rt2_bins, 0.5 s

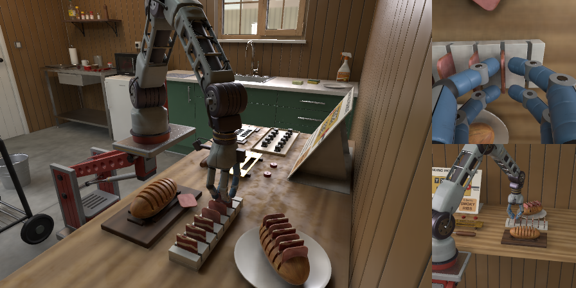R 780 -305 65, 0 0 -100, 0 100 0, 9, tips 18 -12 147, 18 12 146, -18 12 147, -18 -13 146. Camera 1030 -850 446, -42 83 -37, 89 45 1

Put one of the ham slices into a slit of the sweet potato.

0 128 127 124 128 128 128 240 128 129 128 128 127 128 128 127 128 128 129 128
